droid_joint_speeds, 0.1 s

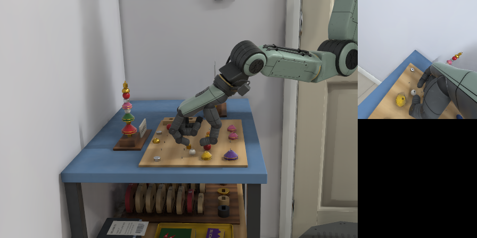R joints -48 10 93 -25 -70 39, 515 373 791, 6 1 -100, 98 17 6, 12, tips 22 34 128, 23 78 131, 7 53 89, -13 48 80. Torso joints 655. Base. Camera 276 1308 1155, 27 -92 -29, -96 -27 -4

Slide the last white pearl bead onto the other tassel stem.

[0.01, 0.03, -0.16, -0.01, 0.12, 0.04, 0.89, 0.000, 0.000, 0.000, 0.000, 0.000, 0.000, 0.000, 0.000, 0.000, 0.000, 0.000, 0.000, 0.000, 0.000, 0.000, 0.00]
